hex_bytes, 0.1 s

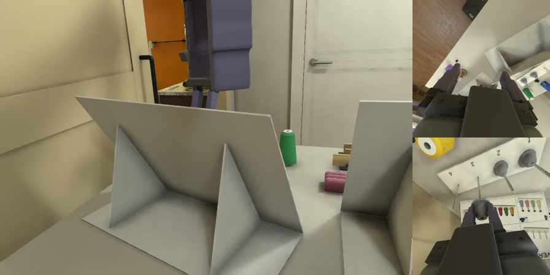R -21 187 752, -19 93 -32, 86 0 -51, 31. L 5 25 275, 0 100 0, -21 0 98, 94. Base. Camera 355, -2 31 95, 100 6 0

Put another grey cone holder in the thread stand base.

8157FE821800800800FF4800800800800800800000800800800
